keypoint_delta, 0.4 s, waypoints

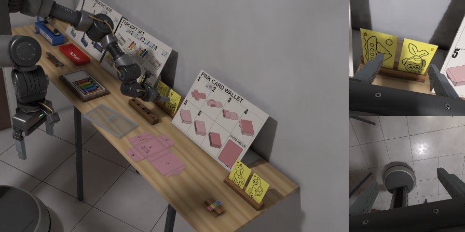R -303 795 876, 0 100 0, -39 0 -92, 110. L 65 1112 1650, 69 45 56, 63 0 -78, 85. Base. Camera 1226, 7 60 80, 99 -11 0

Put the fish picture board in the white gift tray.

R500500500 L526511484506482507505482507 B500500500
